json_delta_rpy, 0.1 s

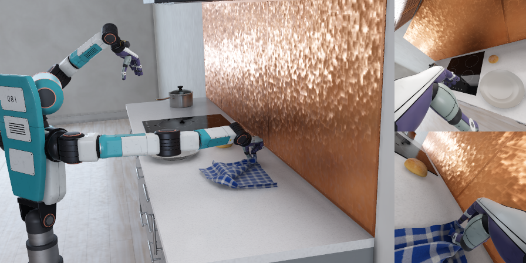R 733 -570 950, 34 0 -94, 94 0 34, 7, tips 15 29 122, 16 67 123, 7 36 87, -9 32 78, -18 32 70. L 560 -54 1314, 0 0 -100, -100 0 0, 93, tips 15 10 122, 21 -103 119, 4 -105 123, -13 -106 119, -28 -102 98. Camera -1073 -1524 1615, 79 55 -26, 56 -83 -5

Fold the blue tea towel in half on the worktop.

{"right": {"position": {"x": 2.7, "y": -0.4, "z": 0.8}, "grip": 0.11, "thumb": {"thumb_x": -0.1, "thumb_y": -0.8, "thumb_z": -1.1}}}
